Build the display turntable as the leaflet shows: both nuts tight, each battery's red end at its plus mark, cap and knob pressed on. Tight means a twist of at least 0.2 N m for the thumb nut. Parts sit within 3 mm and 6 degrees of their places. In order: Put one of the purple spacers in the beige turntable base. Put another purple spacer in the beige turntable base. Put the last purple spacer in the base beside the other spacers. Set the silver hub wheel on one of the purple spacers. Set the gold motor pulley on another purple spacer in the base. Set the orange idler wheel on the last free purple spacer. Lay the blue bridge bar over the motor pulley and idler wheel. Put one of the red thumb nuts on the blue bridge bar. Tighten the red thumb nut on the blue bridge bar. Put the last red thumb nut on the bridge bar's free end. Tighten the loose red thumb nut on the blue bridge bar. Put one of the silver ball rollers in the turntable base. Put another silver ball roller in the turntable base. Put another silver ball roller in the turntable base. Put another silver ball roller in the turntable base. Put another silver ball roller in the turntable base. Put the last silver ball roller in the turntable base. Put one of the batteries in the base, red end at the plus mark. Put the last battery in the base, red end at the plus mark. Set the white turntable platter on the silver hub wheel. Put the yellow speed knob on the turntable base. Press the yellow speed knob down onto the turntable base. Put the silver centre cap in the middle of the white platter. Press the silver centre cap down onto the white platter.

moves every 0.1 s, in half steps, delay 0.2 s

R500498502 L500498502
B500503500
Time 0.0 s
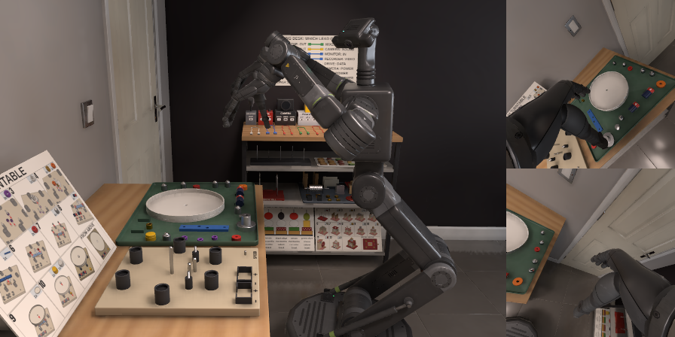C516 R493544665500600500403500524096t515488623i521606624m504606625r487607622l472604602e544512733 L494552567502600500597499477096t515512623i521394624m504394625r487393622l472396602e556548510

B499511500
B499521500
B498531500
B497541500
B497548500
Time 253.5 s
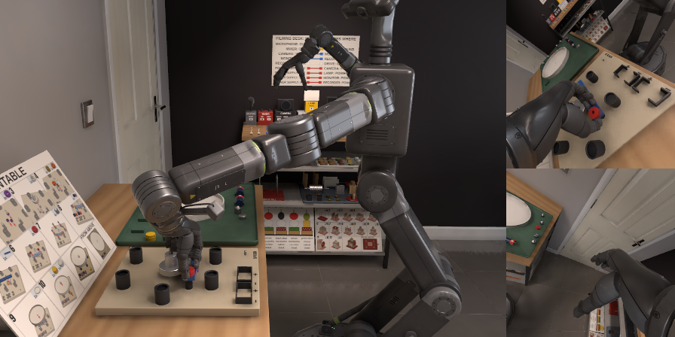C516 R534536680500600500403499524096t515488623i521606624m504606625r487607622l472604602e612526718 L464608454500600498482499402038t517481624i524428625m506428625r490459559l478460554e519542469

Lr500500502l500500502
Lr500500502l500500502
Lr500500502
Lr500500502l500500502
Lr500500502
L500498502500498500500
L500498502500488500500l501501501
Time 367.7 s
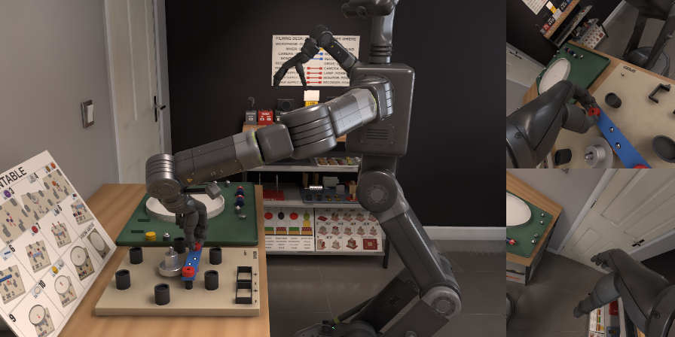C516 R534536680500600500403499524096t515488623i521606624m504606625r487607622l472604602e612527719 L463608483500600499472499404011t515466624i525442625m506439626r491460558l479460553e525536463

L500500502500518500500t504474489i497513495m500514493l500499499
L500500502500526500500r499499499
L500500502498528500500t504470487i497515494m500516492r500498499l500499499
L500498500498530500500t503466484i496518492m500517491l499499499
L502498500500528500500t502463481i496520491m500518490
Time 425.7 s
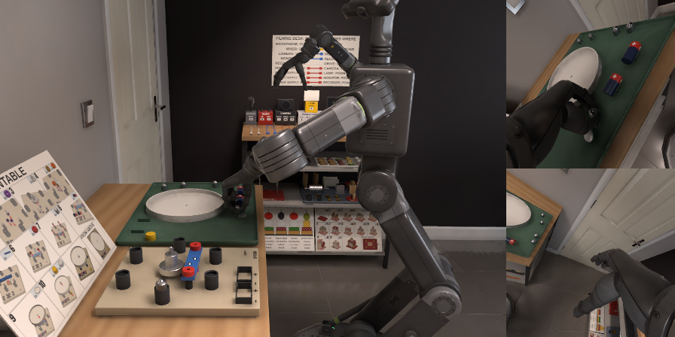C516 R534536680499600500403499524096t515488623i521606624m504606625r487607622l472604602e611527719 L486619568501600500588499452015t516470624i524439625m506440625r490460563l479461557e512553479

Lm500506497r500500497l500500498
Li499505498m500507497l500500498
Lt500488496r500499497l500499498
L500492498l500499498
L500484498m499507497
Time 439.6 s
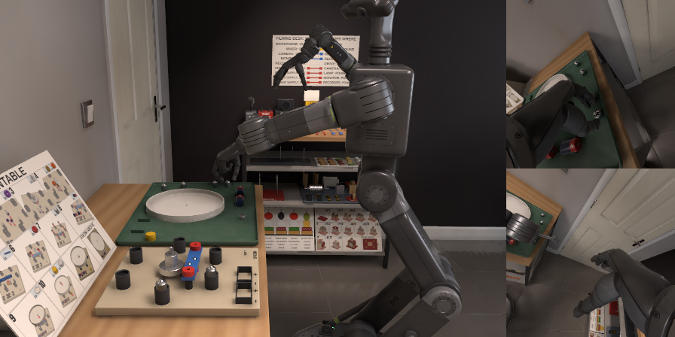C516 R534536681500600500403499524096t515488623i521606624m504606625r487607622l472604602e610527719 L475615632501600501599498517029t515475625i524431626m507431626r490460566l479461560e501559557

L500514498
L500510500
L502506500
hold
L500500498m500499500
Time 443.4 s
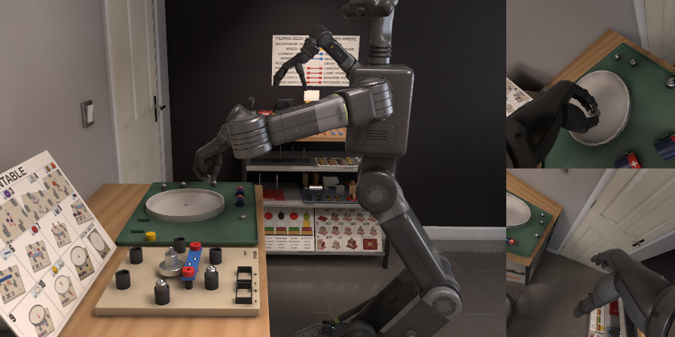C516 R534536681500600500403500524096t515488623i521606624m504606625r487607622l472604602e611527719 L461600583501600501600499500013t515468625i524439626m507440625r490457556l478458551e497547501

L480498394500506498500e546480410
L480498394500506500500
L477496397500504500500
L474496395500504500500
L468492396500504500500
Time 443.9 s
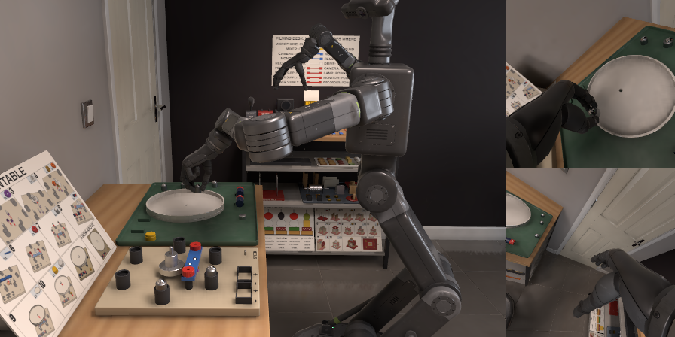C516 R534536680499600500403499524096t515488623i521606624m504606625r487607622l472604602e612527719 L455599556501600500600499495013t515468625i524439626m507440625r490457556l478458551e509543479

L466494396500504500500
L468494396500506500500e548476452
L472494395
L474494393500504502500
L474496393500504502500
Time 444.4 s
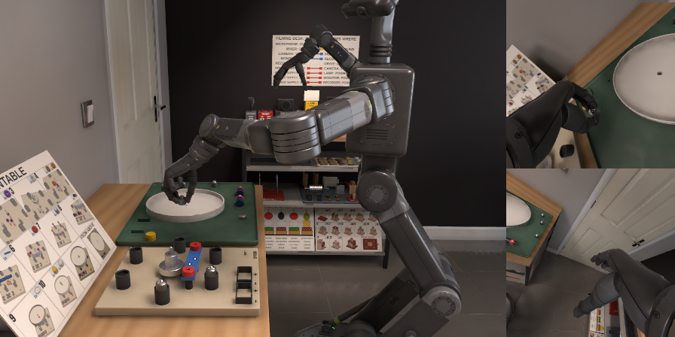C516 R534536680499600500403499524096t515488623i521606624m504606625r487607622l472604602e612527719 L447598529502600500600498491013t515468625i524439626m507440625r490457556l478458551e522538465

L472496395500506500500
L471494398500506500500
L471494402
L473498401500502500500
L476502405
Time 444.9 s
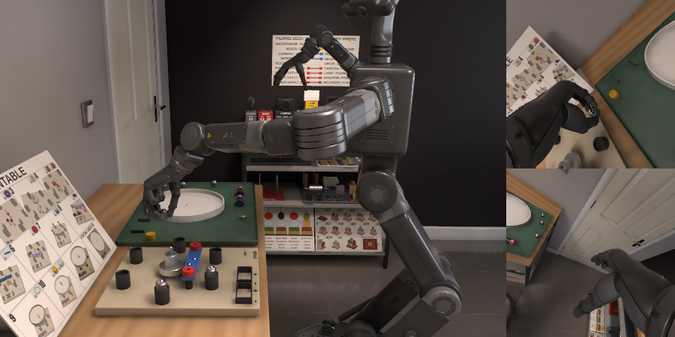C516 R534536680499600500403499524096t515488623i521606624m504606625r487607622l472604602e612527719 L440597502501600501599499487013t515468625i524439626m507440625r490457556l478458551e531535459

L477504400
L479504400
L479506400
L479506400
L480508404e480504512
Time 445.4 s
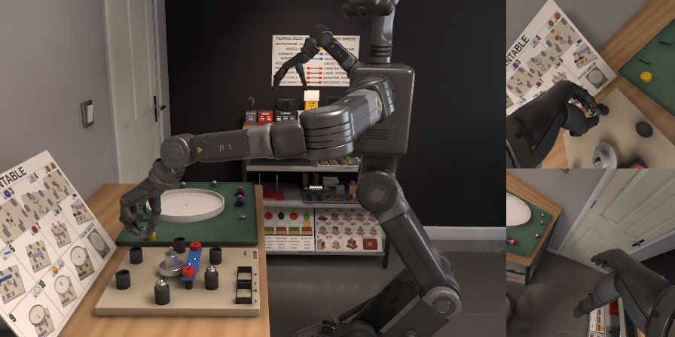C516 R534536680499600500403499524096t515488623i521606624m504606625r487607622l472604602e612527719 L434598476502600501599498486013t515468625i524439626m507440625r490457556l478458551e532536458

Re494506501 L483510422
L486512446
L493518473
L496516491
L500516498
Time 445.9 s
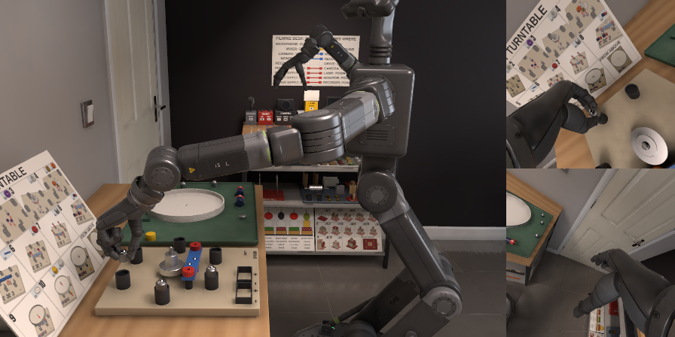C516 R534536680500600501403500524096t515488623i521606624m504606625r487607622l472604602e611527719 L430602456502600501599498486013t515468625i524439626m507440625r490457556l478458551e528539461

L502510500
L502504500
L500500500
hold
hold
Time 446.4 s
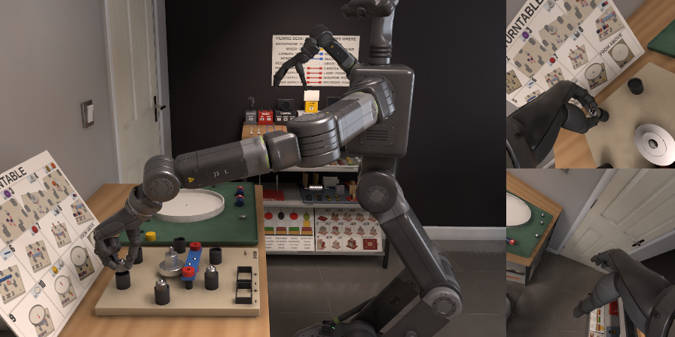C516 R534536680500600501403499524096t515488623i521606624m504606625r487607622l472604602e611527719 L430605454502600501599499486013t515468625i524440626m507440625r490457556l478458551e527540462

hold
Lt502483495m499505498
hold
L501496504
hold
L501498504
hold
L500498502
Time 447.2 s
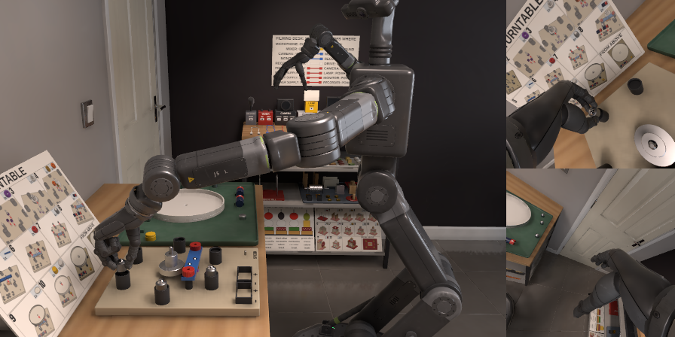C516 R534536680500600501403499524096t515488623i521606624m504606625r487607622l472604602e611527719 L430605455502600501599499486013t514468625i524439626m506440625r490457556l478458551e527540462

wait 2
L500500500
L500502500
L500504500
L500506500
L500506502
L500506502
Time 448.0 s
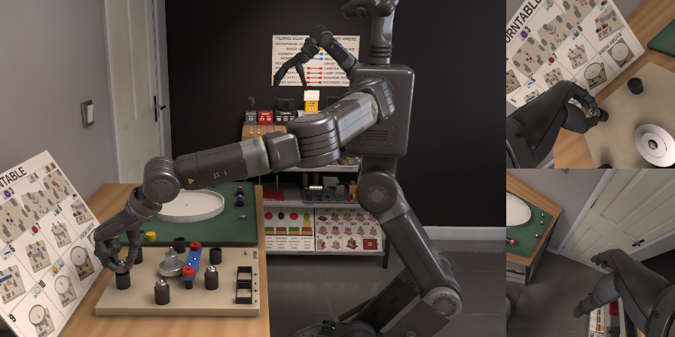C516 R534536680500600501403499524096t515488623i521606624m504606625r487607622l472604602e611527719 L430606455502600501599499486013t514468625i524439626m506440625r490457556l478458551e527540462

L500504502
L500504502t501484495i499510497m500507497
L500502502
Lt502486495m500507497
hold
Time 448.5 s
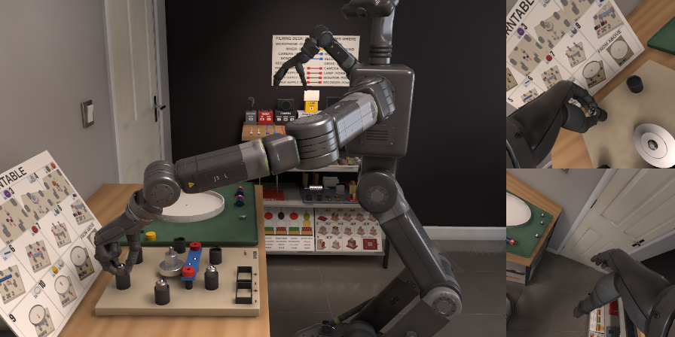C516 R534536680500600500403499524096t515488623i521606624m504606625r487607622l472604602e611527719 L430608455501600501599499486008t513465624i524442625m506441625r490457556l479458551e527541462

Lt504486495
Lt504487496m500508496
hold
hold
L500502502t502493498i499504499m500504498
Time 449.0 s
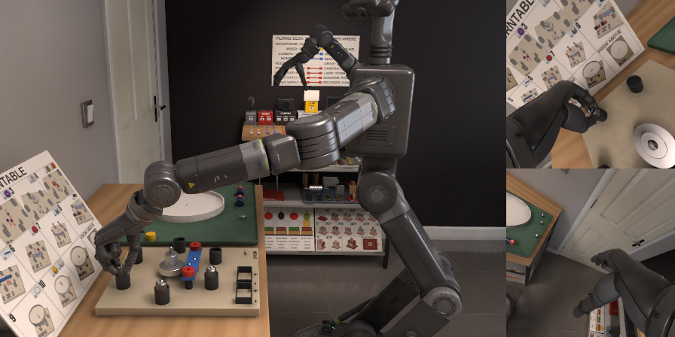C516 R534536680500600500403499524096t515488623i521606624m504606625r487607622l472604602e611527719 L430608455501600501599499486008t513465624i525442625m506441625r490457556l479458551e527541462

Lt500499500i499500500m499500500
Lt500501500i500499500m500499500
Lt500501500i500498500m500498500
Lt500501499i500497500m500497500
Lt501502499i500496500m500497500
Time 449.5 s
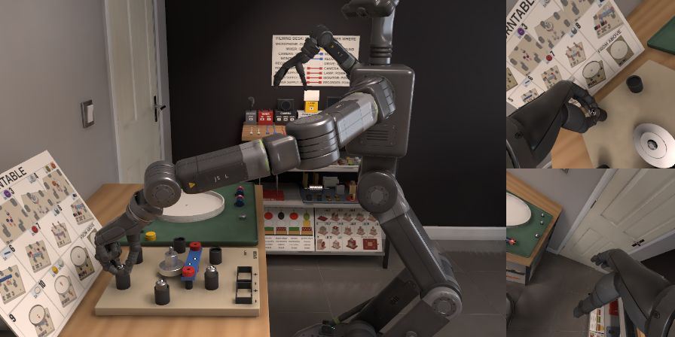C516 R534536680499600500403499524096t515488623i521606624m504606625r487607622l472604602e611527719 L430608455501600501599499486011t513467624i524442625m506440625r490457556l479458551e527541462

Lt501509500i501487500m500492500r500501504l500502503
Lt502510500i500486500m500492500r500501505l500503505
Lt502506500r500501505l500503506
Lt501501500i499499500m501498500r500501505l500501505
Lr500501505
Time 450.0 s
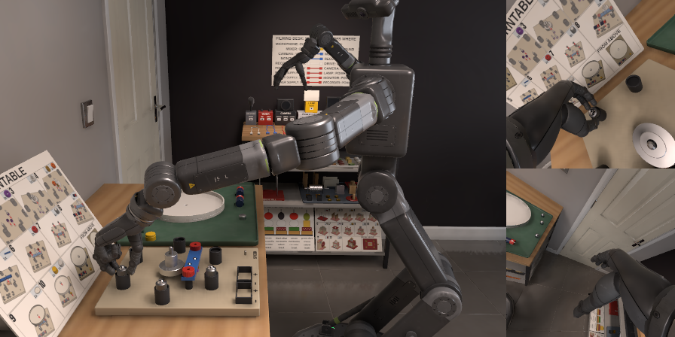C516 R534536680500600500403499524096t515488623i521606624m504606625r487607622l472604602e611527719 L430608455502600501599498486031t514476624i524429625m506431625r490458560l479460555e527541462

Lt500499501i500503501l500500502
hold
Li500501500
hold
hold
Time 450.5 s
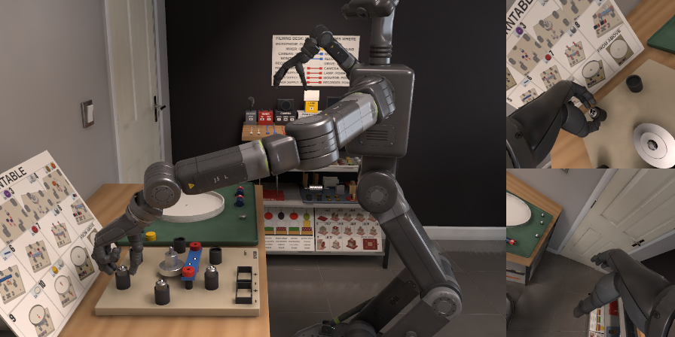C516 R534536680500600500403499524096t515488623i521606624m504606625r487607622l472604602e611527719 L430608455502600501599499486030t515475625i524431625m507430625r490459566l479461559e527541462

L500492500
L500486500
L500476502
L503470506
L506466519
L508468541e516476487
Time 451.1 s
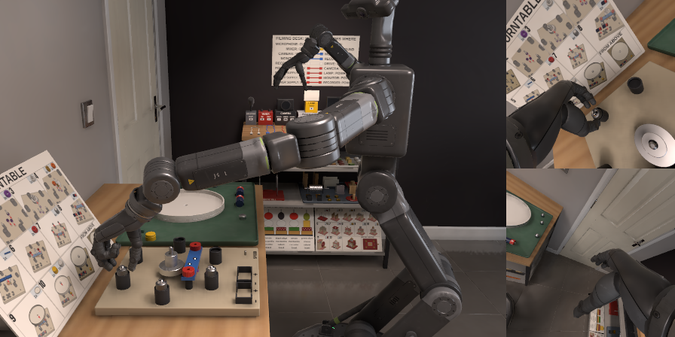C516 R534536680500600501403499524096t515488623i521606624m504606625r487607622l472604602e611527719 L430604455502600501599499486030t515475625i524431625m507430625r490459566l479461559e528540461

L510472567
L514476587500498500500
L520482596
L523488600500498500500
L521498604500498500500
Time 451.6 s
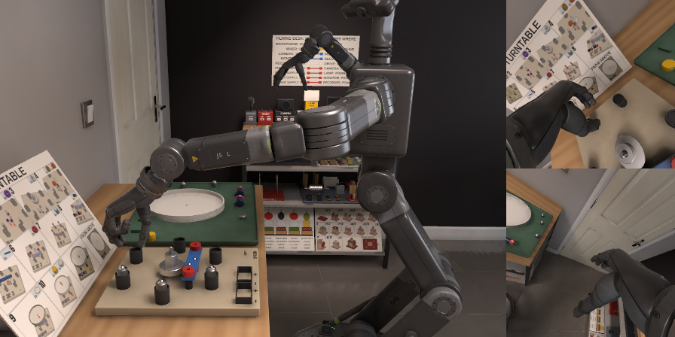C516 R534536680500600501403499524096t515488623i521606624m504606625r487607622l472604602e611527719 L433598472501600500599499487030t515475625i524431625m507430625r490459566l479461559e532535458

L520504608500498500500
L522502606
L521498602502496498500
L521498602
L521500602e471502520
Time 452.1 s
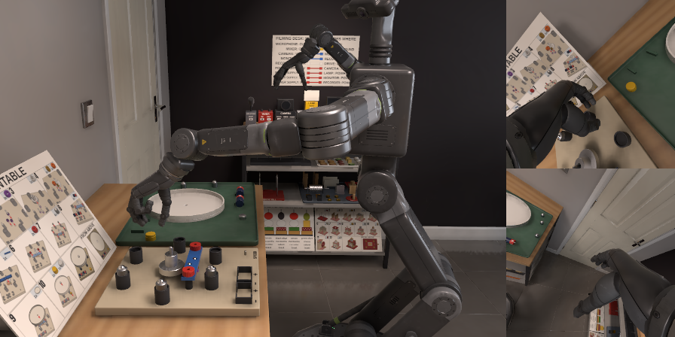C516 R534536680500600500403499524096t515488623i521606624m504606625r487607622l472604602e611527719 L439598499501600500599499489030t515475625i524431625m507430625r490459566l479461559e531536459

Re498500500 L519500602500498500500
L518498607e457506530
L517500605500498500500
L515494605500498500500
L519498602500496500500
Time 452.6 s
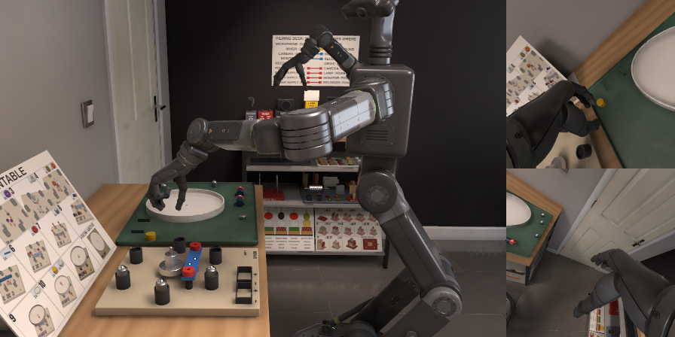C516 R534536680500600500403499524096t515488623i521606624m504606625r487607622l472604602e611528719 L444598526501600500600499491030t515475625i524431625m507430625r490459566l479461559e521537466

L521498604
L521500600500498500500
L519502600500498500500e449510562
L517504601
L517504601500498500500
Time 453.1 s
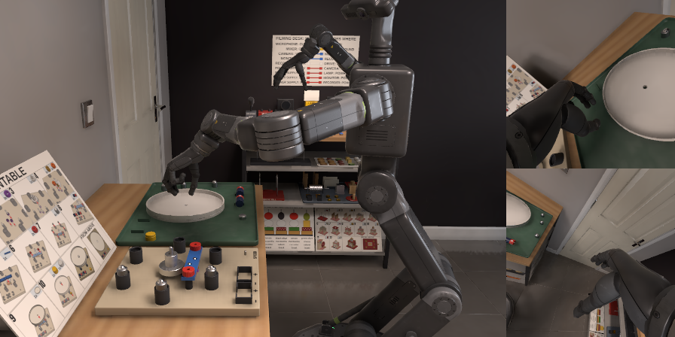C516 R534536680500600500403499524096t515488623i521606624m504606625r487607622l472604602e611528719 L449598552501600500600499494030t515475625i524431625m507430625r490459566l479461559e508541480

L519506602
L519506604500498500500e459512587
L519502602500496500500
L519500600
L520506598500498500500
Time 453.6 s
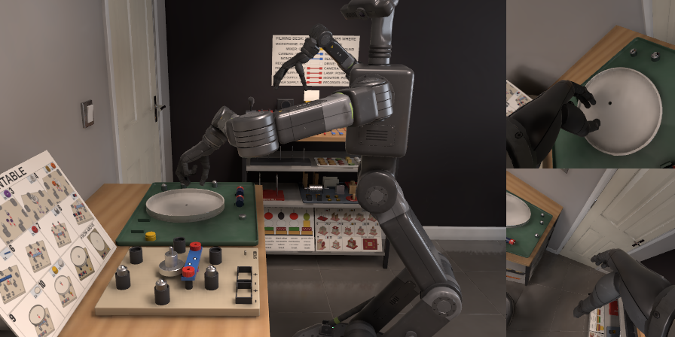C516 R534536681499600500403499524096t515488623i521606624m504606625r487607622l472604602e611527719 L454599579501600500600499496030t515475625i524431625m507430625r490459566l479461559e497545501

L521508600500498500500e481510595
L518510598
L516512595500496500500
L518518594
L520522596502496502500e506512599
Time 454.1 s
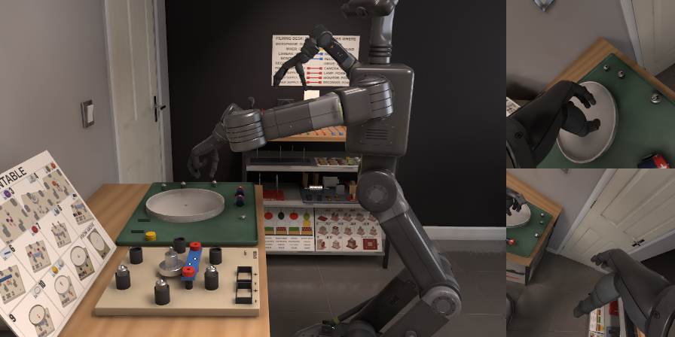C516 R534536681500600500403500524096t515488623i521606624m504606625r487607622l472604602e611527719 L458602605502600500600498498030t515475625i524431625m507430625r490459566l479461559e493548526

L519520592
L516516585500498502500
L512518563500498500500
L510520541
L505522517
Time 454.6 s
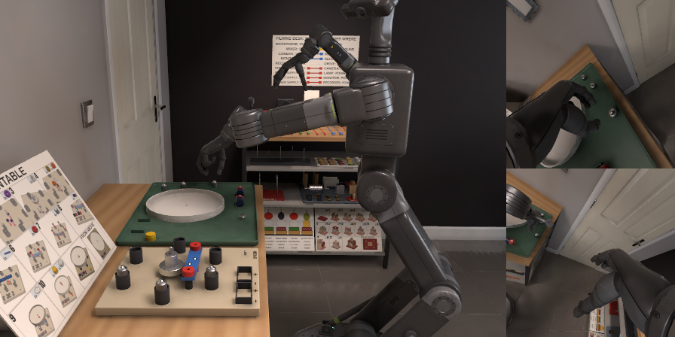C516 R534537681500600500403500524096t515488623i521606624m504606625r487607622l472604602e611527719 L463608628502600500600498501030t515475625i524431625m507430625r490459566l479461559e496552549

L503520506
L500514498
L500508500
L500504500
hold
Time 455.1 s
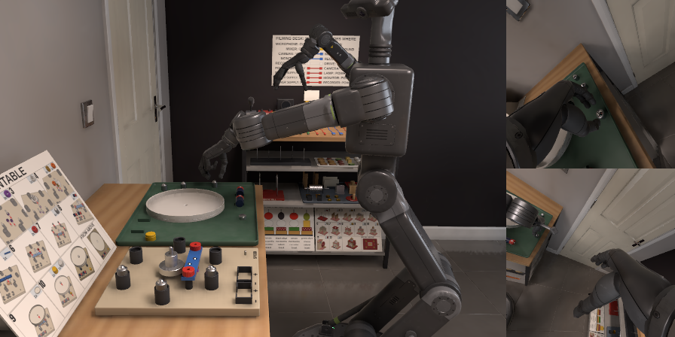C516 R534536681500600500403499524096t515488623i521606624m504606625r487607622l472604602e610527719 L463612631501600500600499501030t515475625i524431625m507430625r490459566l479461559e498554553

hold
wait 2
L501498496
L501498494
L501498494
hold
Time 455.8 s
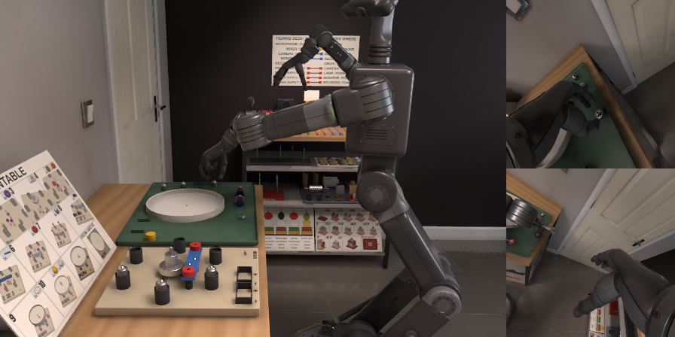C516 R534536681500600500403500524096t515488623i521606624m504606625r487607622l472604602e611527719 L463613631501600500600499501030t515475625i524431625m507430625r490459566l479461559e498554552

hold
L502500500
L502504500
L502508500
L502512500
L502514500
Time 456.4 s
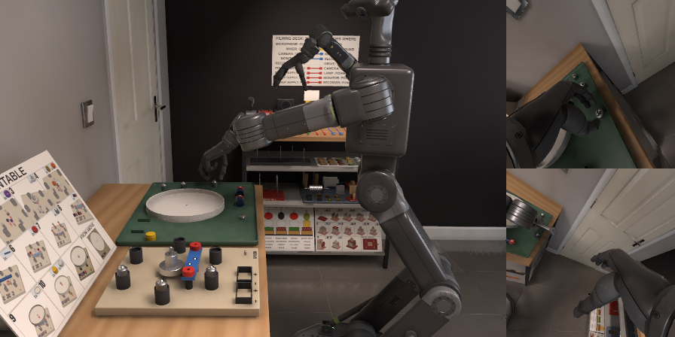C516 R534536681500600500403499524096t515488623i521606624m504606625r487607622l472604602e611527719 L463614631501600500600499501030t515475625i524431625m507430625r490459566l479461559e498555552

L500514500e501500506
L500512498
L500510498
L502508498
L502506498
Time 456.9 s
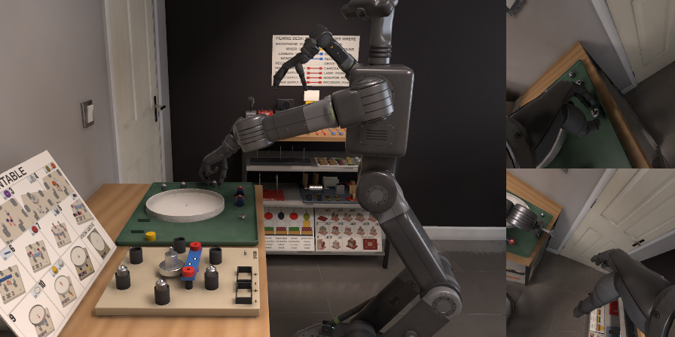C516 R534536681500600500403499524096t515488623i521606624m504606625r487607622l472604602e610528719 L463618631501600500600499501030t515475625i524431625m507430625r490459566l479461559e499556553

hold
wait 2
L500498500t500494500i500505500m500504500
L498498502
Lt500494500i500505500m500504500
Lt500495500i500505500m500504500
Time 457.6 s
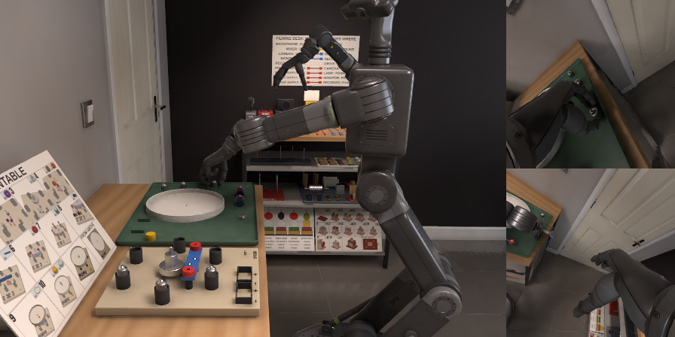C516 R534536681500600500403499524096t515488623i521606624m504606625r487607622l472604602e610528719 L463619632501600500600499501024t515473625i524433625m507433625r490459566l479461559e499557554

Lt500495500i500505500m500504500
Lt500500499i500501500m500504501
Lt500497499i499502499m499500500
Lt501491497i499505498m499502498r500500499l500500499
Lt502484496i499507498m500504497r500500497l501500497
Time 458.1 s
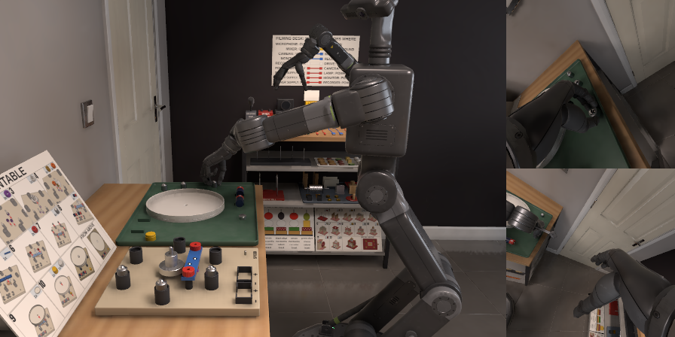C516 R534536681500600500403499524096t515488623i521606624m504606625r487607622l472604602e610528719 L463619632501600500600499501017t515470625i524437626m507437626r490459566l479461559e499557554

Lt502482494i499509497m500506497
Lt502484495m500506498r500500497l501499497
L502496498i498510497r500500497l500500497
L501490496l500500498
L501476496r500500497l500500498
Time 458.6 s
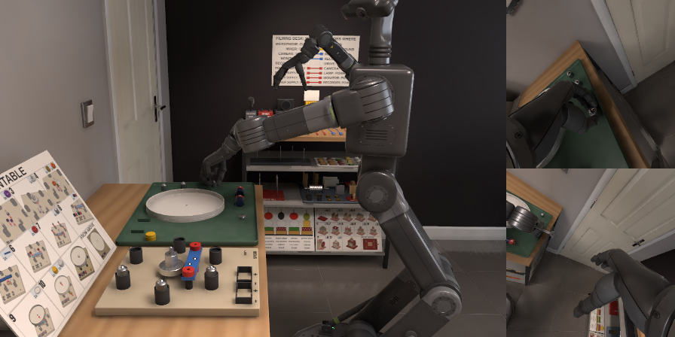C516 R534536681500600500403499524096t515488623i521606624m504606625r487607622l472604602e610528719 L463619632501600500600499501014t514466624i524438625m506438625r490459562l480461556e499557554

L501464494
L501458482500502500500r500499497l500499498
L505460462500506500500
L507464440500510500500
L505466418500514500500r499499499l500499499e478480406
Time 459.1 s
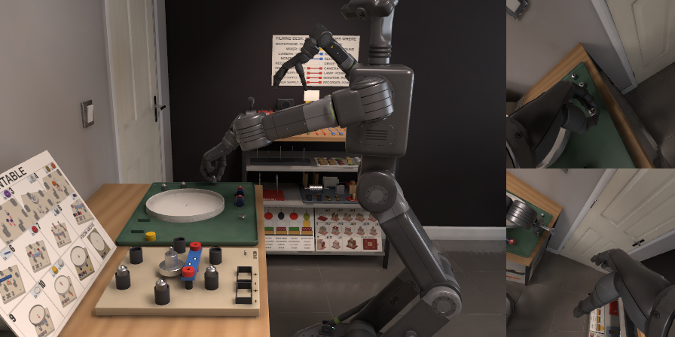C516 R534537681500600500403500524096t515488623i521606624m504606625r487607622l472604602e610528719 L463612629501600500600499500014t514467624i524438626m506438625r490459558l479460552e496553549

L504468402500516500500
L507472395500518498500
L509478395500516498500r500499499l500499499e501480384
L511484394500516498500
L511490394500514500500
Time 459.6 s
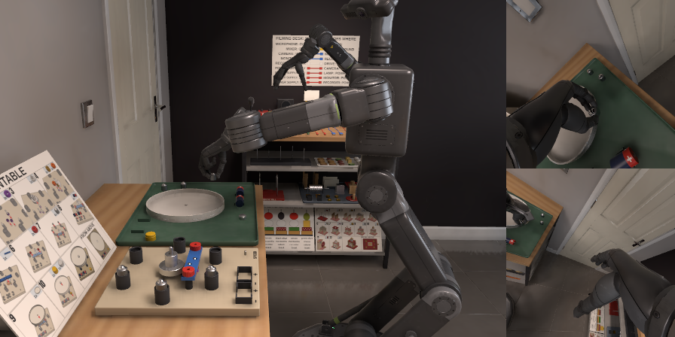C516 R534536680500600500403500524096t515488623i521606624m504606625r487607622l472604602e611527719 L464604607501600500599499487014t514467624i524438626m506438625r490458557l479459551e493549521

L509494397500514500500
L509494395500514498500e534480390
L513494394500514498500
L515494394500514500500
L515498394500514500500
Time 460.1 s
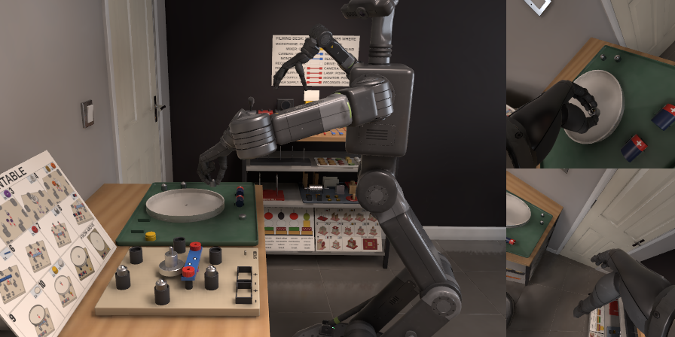C516 R534537681500600500403500524096t515488623i521606624m504606625r487607622l472604602e611528719 L467602580501600500597499474014t514467624i524438625m506438625r490457556l478458550e501545492

L513498394500514498500
L514496392500514498500e579468408
L515492394500512500500
L515490394500512500500
L515492395500514498500
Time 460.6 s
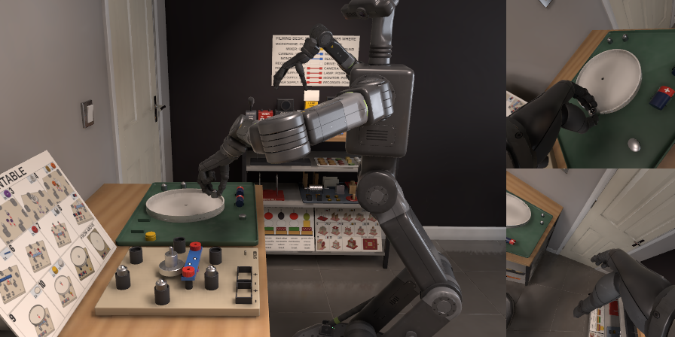C516 R534536680499600500403499524096t515488623i521606624m504606625r487607622l472604602e611527719 L471601552501600500592499462014t514467624i524438625m506438625r490457556l478458550e520538467

L513492396500514500500
L511494394500514500500
L510498392500514500500
L509498397500514500500
L508496401500514500500
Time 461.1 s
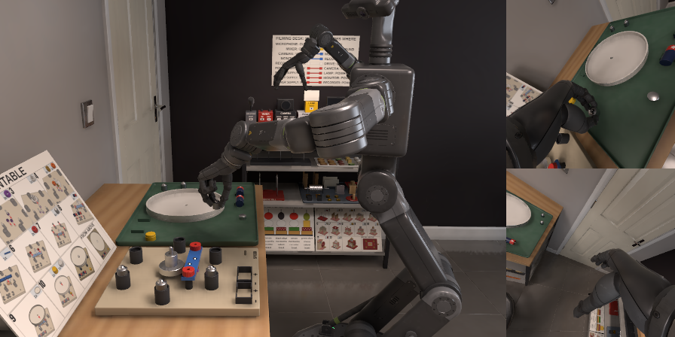C516 R534536680499600500403499524096t515488623i521606624m504606625r487607622l472604602e611527719 L474600525501600500587499451014t514467624i524438625m506438625r490457556l478458550e545532452

L506496401500512498500
L504500400500512498500
L501504398500510500500e545494492
L498504401500510500500
L497508417
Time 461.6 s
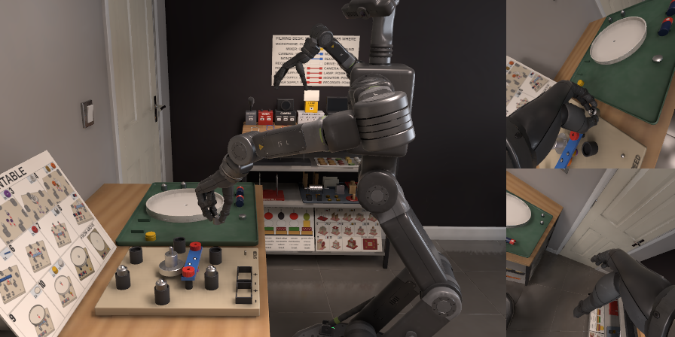C516 R534536680499600500403499524096t515488623i521606624m504606625r487607622l472604602e611527719 L476599498502600500581499442014t514467624i524438625m506438625r490457556l478458550e560527448

L498510443498506500500
L500514469
L500518490
L500518498
L500512502
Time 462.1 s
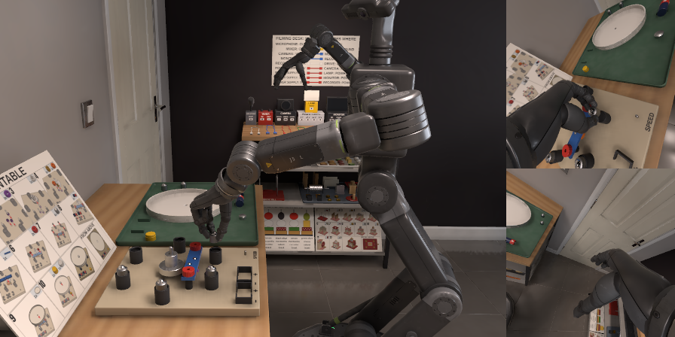C516 R534536680499600501403499524096t515488623i521606624m504606625r487607622l472604602e611528719 L476602482501600500578499438014t514467624i524438625m506438625r490457556l478458550e563527448

L498504500
hold
hold
hold
hold
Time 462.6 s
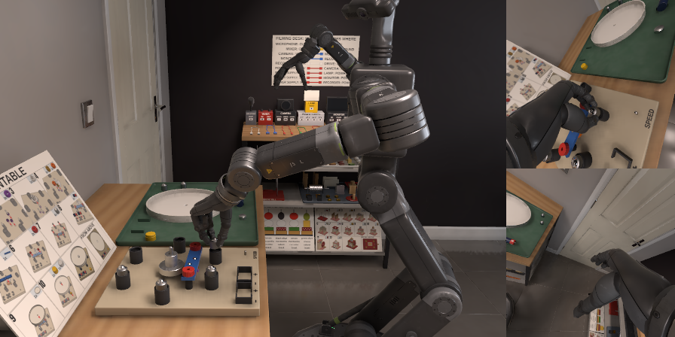C516 R534536680499600500403499524096t515488623i521606624m504606625r487607622l472604602e611528719 L476605481501600499578499438014t514467624i524438625m506438625r490457556l478458550e562528448

hold
L497500505
L497500507
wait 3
L500500500
hold
L502502498
L504504499
L502506500
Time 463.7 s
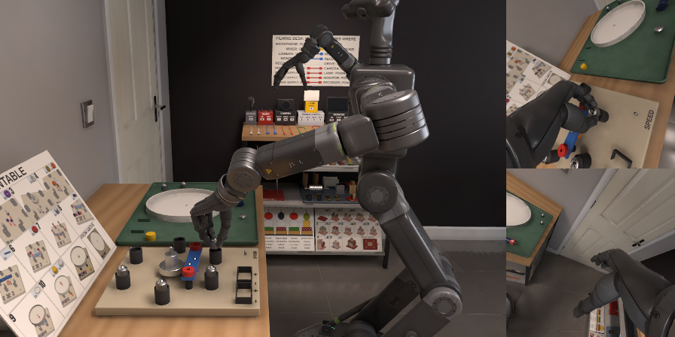C516 R534536680499600500403499524096t515488623i521606624m504606625r487607622l472604602e611528719 L476605482501600499578499438014t514467624i524438625m506438625r490457556l478458550e562528448

L500508502
L498508502t503485496i498511497
L498508502
hold
hold
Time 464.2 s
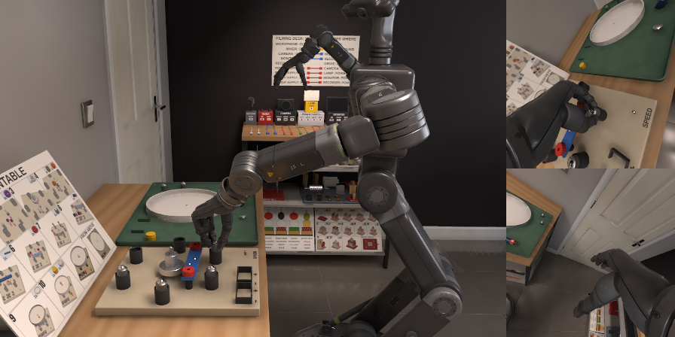C516 R534536680499600500403499524096t515488623i521606624m504606625r487607622l472604602e611528719 L477607482501600499578499438011t514465624i524439625m506438625r490457556l479458550e562528448

hold
hold
Lm500507497
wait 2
L500500500t501494498i499505498m500503498
Lt500499500i500499500m499500500
Lt500501500m500499500
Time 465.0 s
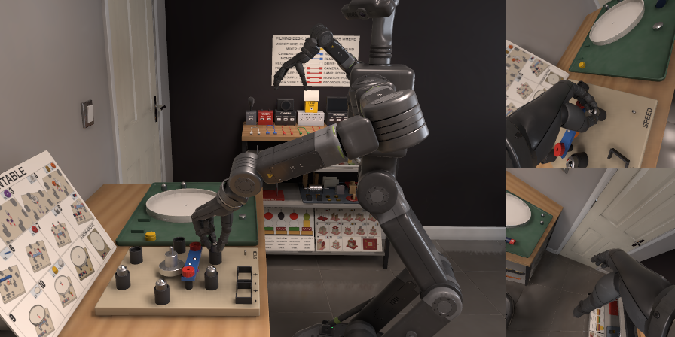C516 R534536680499600501403499524096t515488623i521606624m504606625r487607622l472604602e611528719 L477608482501600499578499438011t514465624i524439626m506438625r490457556l479458550e562528448

Lt500501500i500499500m500498500
Lt500502500i500498500m500497500
Lt500503500i500497500m500497500
Lt501508500i500493500m500493501r500501504l500502503
Lm500495501r500502506l500502504
